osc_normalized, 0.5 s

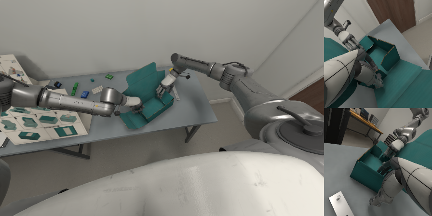R 621 -162 46, -8 16 -98, -43 89 18, 81, tips 11 4 134, 25 100 135, 7 101 135, -11 99 131. L 525 51 41, 0 0 -100, -19 98 0, 0, tips 19 -43 121, 20 -58 122, 7 -48 68, -11 -47 60. Base. Head -13 58. Camera 123 -17 683, 52 -12 -85, -23 -97 0

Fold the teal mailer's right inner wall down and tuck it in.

[-0.013, 0.040, 0.005, -0.025, -0.002, -0.036, -0.19, -0.001, 0.046, 0.000, 0.000, -0.055, -0.002, 0.002, -0.041, -0.001, 0.000, -0.007, 0.000, 0.000, 0.000, 0.000, 0.000, 0.000, 0.000, 1.00, 0.000, 0.000, 0.000, 0.000, 0.000, 0.000, 0.000, 0.000, 0.000, 0.000, 0.000, 0.000, 0.000, 0.000, 0.000, 0.000, 0.000]
